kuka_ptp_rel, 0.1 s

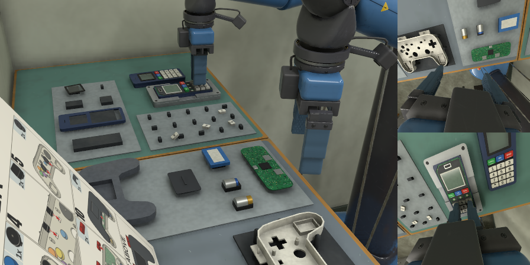R joints 15 -11 114 0 -103 16, 354 -288 38, 0 0 -100, -51 -86 0, 19. L joints -14 13 100 0 -113 -31, 494 116 110, 0 0 -100, -71 -71 0, 94. Torso joints 777. Camera 959 420 448, -56 -65 -51, -76 65 1

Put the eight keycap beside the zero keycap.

R: PTP_REL {A1 0.04, A2 -0.12, A3 0.11, A4 0.00, A5 0.00, A6 3.48}
